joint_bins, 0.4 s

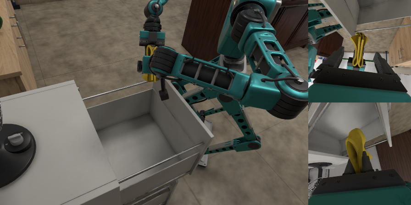R joints 113 -23 -129 72 8 29 102, 340 285 794, -23 67 -71, -95 -32 0, 18. L joints 90 110 -90 116 132 -72 -72, 307 368 848, 24 -67 -71, 94 33 1, 90. Torso joints 30. Camera 195 942 1326, 11 -66 -74, -95 -28 11

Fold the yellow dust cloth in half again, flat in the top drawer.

128 128 128 128 128 128 128 46 127 129 112 126 141 139 109 244 128
